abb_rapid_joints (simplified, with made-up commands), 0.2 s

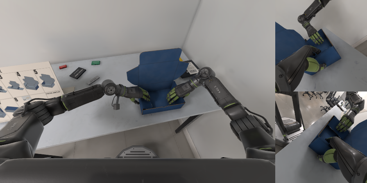R joints 35 39 -32 73 -95 93 85, 446 -266 816, 1 2 -100, -30 95 2, 55, tips 16 39 125, 23 109 123, 5 109 125, -15 109 121, -29 105 102. L joints 48 35 -74 99 79 -38 -31, 415 -12 844, 4 -24 -97, -17 95 -25, 53, tips 19 -37 125, 21 -105 124, 7 -104 127, -13 -107 122, -28 -104 102. Torso joints 460. Base. Head 0 55. Camera 93 0 1418, 57 0 -82, 0 -100 0
T_ROB_R: MoveAbsJ [34.7,38.8,-31.5,72.5,-94.7,93.3,85.3], v10, fine, tool0;
T_ROB_R: g_MoveTo 54.8;
T_ROB_R: Set_thumb [15.5,39.2,124.9];
T_ROB_R: Set_index [22.9,108.9,123.1];
T_ROB_R: Set_middle [5.2,109.1,125.5];
T_ROB_R: Set_ring [-15.0,108.8,120.9];
T_ROB_R: Set_little [-29.1,105.3,101.7];
T_ROB_L: MoveAbsJ [48.4,34.7,-74.4,99.0,79.5,-38.4,-31.2], v10, fine, tool0;
T_ROB_L: g_MoveTo 52.8;
T_ROB_L: Set_thumb [19.1,-36.8,125.2];
T_ROB_L: Set_index [21.1,-105.1,124.4];
T_ROB_L: Set_middle [7.0,-104.2,126.8];
T_ROB_L: Set_ring [-12.7,-106.9,122.1];
T_ROB_L: Set_little [-27.9,-104.2,102.3];
Set_torso [459.8];
Set_base [0.0,0.0,0.0];
Set_head [0.0,55.1];

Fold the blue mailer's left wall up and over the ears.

T_ROB_R: MoveAbsJ [34.5,38.5,-32.9,72.7,-97.1,92.4,85.9], v40, fine, tool0;
T_ROB_R: g_MoveTo 53.2;
T_ROB_R: Set_thumb [15.9,39.7,124.8];
T_ROB_R: Set_index [23.0,108.4,122.9];
T_ROB_R: Set_middle [4.2,107.1,123.5];
T_ROB_R: Set_ring [-15.7,108.7,121.0];
T_ROB_R: Set_little [-29.0,105.6,101.5];
T_ROB_L: MoveAbsJ [49.8,33.4,-75.5,98.5,76.5,-40.9,-27.6], v30, fine, tool0;
T_ROB_L: g_MoveTo 51.6;
T_ROB_L: Set_thumb [19.1,-36.9,125.1];
T_ROB_L: Set_index [21.3,-105.7,124.7];
T_ROB_L: Set_middle [6.9,-102.1,127.4];
T_ROB_L: Set_ring [-12.6,-107.1,122.0];
T_ROB_L: Set_little [-27.8,-104.6,102.3];
Set_base [-0.1,-0.1,0.0];
